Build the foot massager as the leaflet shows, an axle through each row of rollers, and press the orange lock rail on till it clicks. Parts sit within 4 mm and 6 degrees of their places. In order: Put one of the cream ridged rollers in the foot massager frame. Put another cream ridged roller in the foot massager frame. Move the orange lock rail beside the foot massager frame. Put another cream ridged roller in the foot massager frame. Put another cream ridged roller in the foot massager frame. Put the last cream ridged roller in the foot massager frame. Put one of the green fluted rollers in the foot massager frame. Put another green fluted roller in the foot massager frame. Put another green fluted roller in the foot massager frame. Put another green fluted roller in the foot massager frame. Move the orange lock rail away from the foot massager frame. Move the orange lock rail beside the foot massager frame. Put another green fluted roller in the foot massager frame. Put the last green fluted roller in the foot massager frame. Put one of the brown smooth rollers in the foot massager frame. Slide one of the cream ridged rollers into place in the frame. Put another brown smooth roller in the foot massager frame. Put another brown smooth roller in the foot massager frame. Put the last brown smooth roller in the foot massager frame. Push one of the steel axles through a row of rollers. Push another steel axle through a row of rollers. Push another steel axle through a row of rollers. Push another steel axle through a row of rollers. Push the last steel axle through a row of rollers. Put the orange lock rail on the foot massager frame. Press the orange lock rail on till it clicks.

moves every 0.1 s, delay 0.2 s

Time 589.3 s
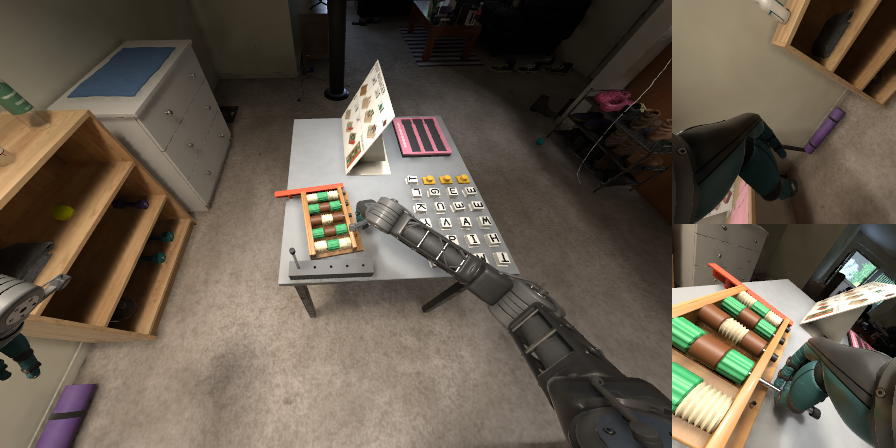C557 R524659352501600500483500598004t515537624i523555625m506556625r489543556e602621274 L351623245502587451600502507021t515479624i515428625m507456574r490459566e373561182 E480557

R494500499
R495499499
hold
hold
hold
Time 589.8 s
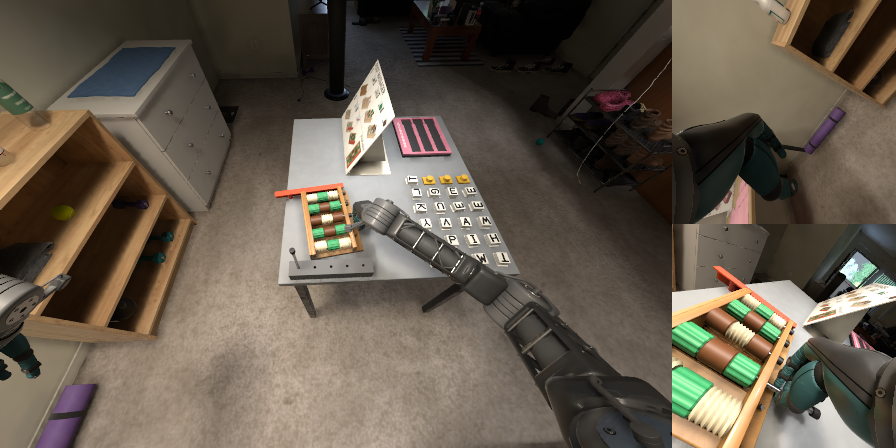C557 R522659351501600500483500598004t515537624i523555625m506556625r489543556e600622274 L351623245502587451600502507021t515479624i515428625m507456574r490459566e373561182 E480557

Rt501504499i500498500m500498500
Rt499500500i500499500m500499500
Rt500498500i500502500m500502500
Rt500496500i500504500m500504500
Rt500494500i500508500m500507500r500499502
Rt500495500i500506500m500505500r501498506
